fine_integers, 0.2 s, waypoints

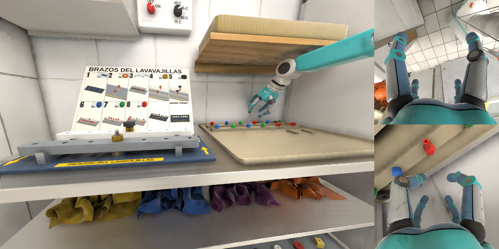R 483 -694 76, 59 -11 -80, 79 -13 60, 56, tips 0 -35 123, 35 0 123, 0 35 123, -35 0 123. L 296 340 127, -1 0 -100, 0 -100 0, 126, tips 0 73 123, 73 0 123, 0 -73 123, -73 0 123. Base. Head -34 12. Camera 154 -53 134, 81 -55 -20, -56 -83 0
48267,-69447,7572,19763,16716,5414,5633,0,-3486,12289,3488,0,12300,0,3487,12326,-3488,0,12304,29552,34005,12737,31414,1,-81,12610,0,7272,12312,7280,0,12308,0,-7279,12309,-7279,0,12308,0,0,0,-5987,2029

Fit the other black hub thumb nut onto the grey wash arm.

46280,-74283,7362,18492,17739,3786,5615,0,-3494,12288,3498,0,12294,0,3495,12320,-3498,0,12298,29536,34017,12736,31415,-1,-81,12610,0,7274,12311,7282,0,12307,0,-7281,12308,-7281,0,12307,1,-6,-2,-5979,2031
